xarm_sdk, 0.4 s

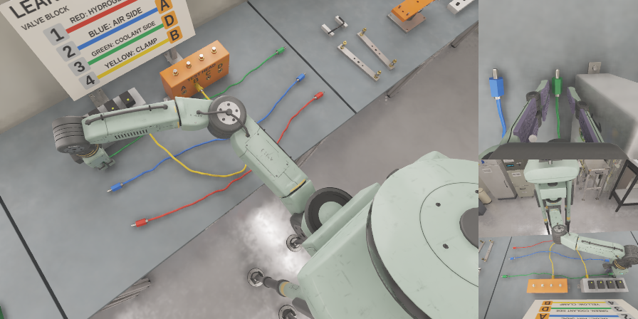R 776 356 27, 15 0 -99, 99 -2 15, 32. Base. Camera 313 264 902, 22 -26 -94, -63 -78 7
arm.set_servo_cartesian([775.9, 355.9, 26.7, 171.4, 0.0, 89.1])
arm.set_gripper_position(227)
base.move(0.0, 0.0, 0.0)

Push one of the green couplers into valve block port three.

arm.set_servo_cartesian([776.0, 356.4, 19.9, 170.9, 0.2, 89.1])
arm.set_gripper_position(0)
